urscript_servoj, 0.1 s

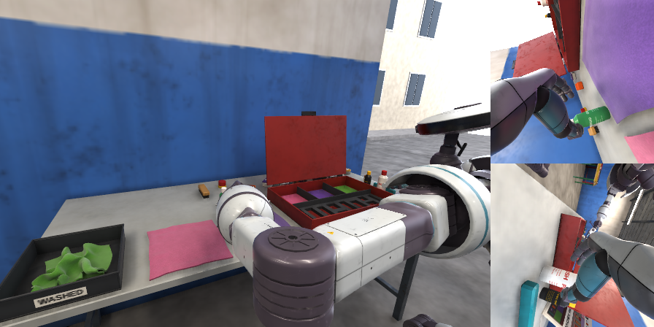R joints 142 105 -112 119 152 -51 -153, 573 -414 908, 83 39 -41, -42 91 0, 74, tips 21 11 153, 30 105 155, 6 105 155. L joints 110 104 -82 121 136 -14 -124, 662 517 932, 89 18 -41, -20 98 -1, 72, tips 22 -12 153, 30 -104 155, 6 -104 154. Torso joints 279. Base. Camera -202 868 1361, 87 -40 -28, -41 -91 2
servoj([2.4823, 1.8379, -1.9469, 2.0855, 2.6455, -0.8872, -2.6737]) # right
rq_move(97) # right
set_thumb([0.021, 0.011, 0.153]) # right
set_index([0.030, 0.105, 0.155]) # right
set_middle([0.006, 0.105, 0.155]) # right
servoj([1.9152, 1.8187, -1.4388, 2.1077, 2.3763, -0.2490, -2.1699]) # left
rq_move(102) # left
set_thumb([0.022, -0.012, 0.153]) # left
set_index([0.030, -0.104, 0.155]) # left
set_middle([0.006, -0.104, 0.154]) # left
set_torso([0.279])
set_base([0.000, 0.000, 0.0000])

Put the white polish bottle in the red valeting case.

servoj([2.4760, 1.7836, -1.9843, 2.0630, 2.6692, -0.8380, -2.7141]) # right
set_thumb([0.022, 0.011, 0.153]) # right
set_middle([0.006, 0.105, 0.154]) # right
servoj([1.9172, 1.8189, -1.4404, 2.1076, 2.3782, -0.2497, -2.1721]) # left
rq_move(101) # left
set_base([0.000, 0.000, 0.0002])
